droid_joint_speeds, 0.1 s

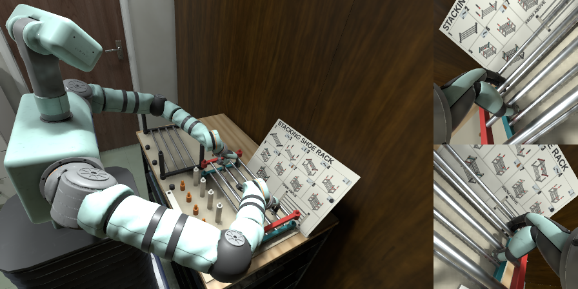R joints 66 62 -77 92 62 -56 78, 580 -266 82, 0 0 -100, 100 0 0, 42, tips 13 12 104, 20 68 105, 5 65 105. L joints 75 23 -76 76 61 -81 101, 579 0 84, 0 0 -100, -100 -1 0, 42, tips 13 -13 104, 20 -69 105, 5 -65 105. Torso joints 281. Base. Camera 125 -619 783, 42 69 -60, 88 -47 7

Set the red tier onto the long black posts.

[0.29, 0.20, 0.10, 0.35, 0.42, -0.42, 0.09, 0.66, 0.000, 0.000, 0.000, 0.000, 0.000, 0.000, 0.000, 0.000, 0.000, 0.20, 0.31, 0.20, 0.41, 0.41, -0.40, 0.05, 0.67, 0.000, 0.000, 0.000, 0.000, 0.000, 0.000, 0.000, 0.000, 0.000, 0.000, 0.000, 0.000, 0.00]
